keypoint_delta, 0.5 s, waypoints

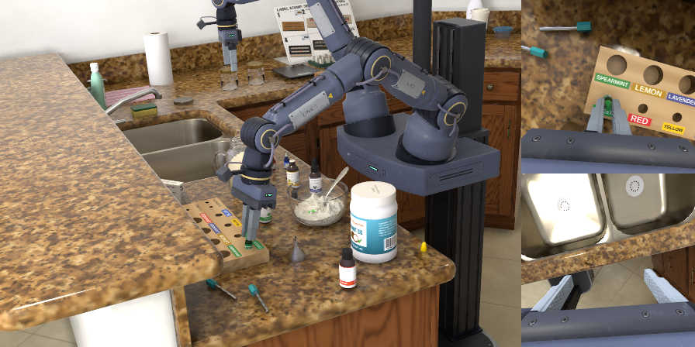R -139 492 2286, 0 100 0, -24 0 97, 110. L -74 670 1344, -18 98 -11, -55 -1 84, 11. Base. Camera 732, -3 37 93, 100 7 0

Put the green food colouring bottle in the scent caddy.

R500500500 L500500500490499515509499485 B500500500
